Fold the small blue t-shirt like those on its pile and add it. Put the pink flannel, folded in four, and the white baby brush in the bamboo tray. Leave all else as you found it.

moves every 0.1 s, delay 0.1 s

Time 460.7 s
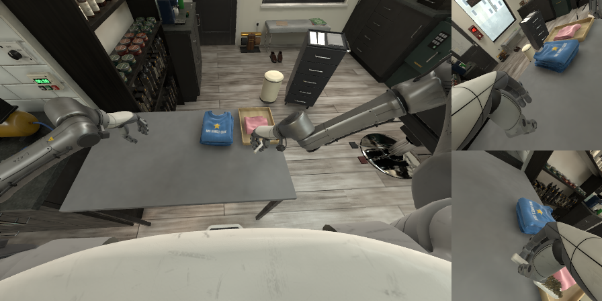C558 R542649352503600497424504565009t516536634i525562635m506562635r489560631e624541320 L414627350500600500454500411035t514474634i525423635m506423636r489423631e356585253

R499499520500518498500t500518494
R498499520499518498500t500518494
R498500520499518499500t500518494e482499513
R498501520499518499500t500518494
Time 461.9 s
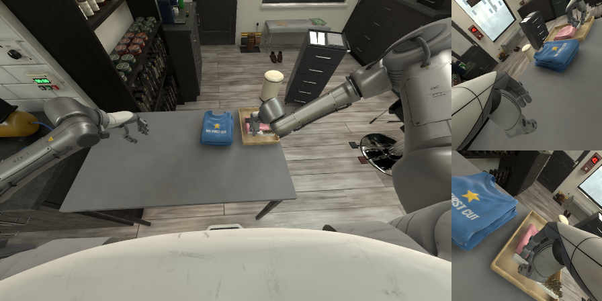C558 R540653378500599487492513599009t516536634i525562635m506562635r489560631e605542333 L414627350500600500454500411035t514474634i525423635m506423636r489423631e356585253

R501509508500504499500t500518494
Rt500518494
Rt500518494
R501499498t500518494
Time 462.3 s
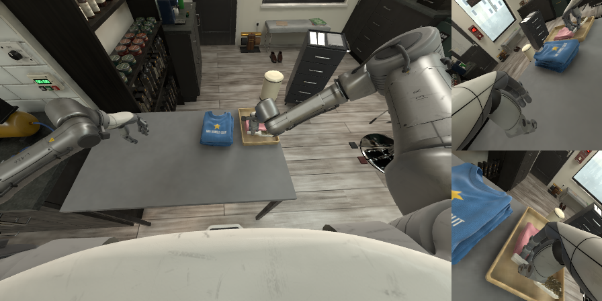C558 R540658382500599486500514599009t516536634i525562635m506562635r489560631e601546334 L414628350500600500454500411035t514474634i525423635m506423636r489423631e356586252

Rt500518494
Rt500518494
R501500499t500518494
R501502498t500518494
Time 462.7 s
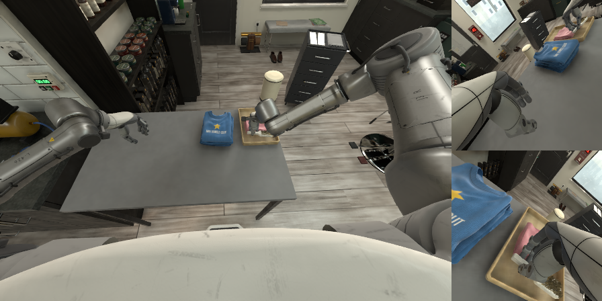C558 R540658382500599486500514599009t516536634i525562635m506562635r489560631e602546334 L414628350501600500454500411035t514474634i525423635m506423636r489423631e356586252

R501504498501501500500t500518494m500494497
R501505497t500518494r499499500
R501506497502501500500t500518494
R502508497502501500500t500518494
